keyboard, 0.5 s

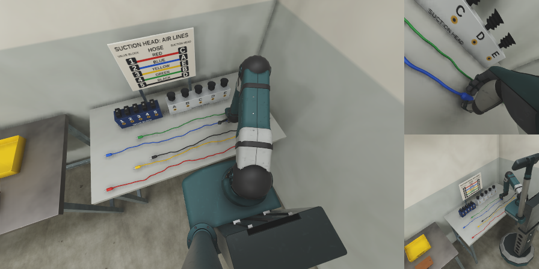R 184 912 603, 14 99 2, -7 -1 100, 24, tips 15 28 125, 23 67 126, 6 67 125. Base. Head -15 62. Camera 928, 0 88 47, 100 0 0

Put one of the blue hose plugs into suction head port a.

> f3 x24 thumb 2 24 -9 index -1 -13 -5 middle 0 -12 -5
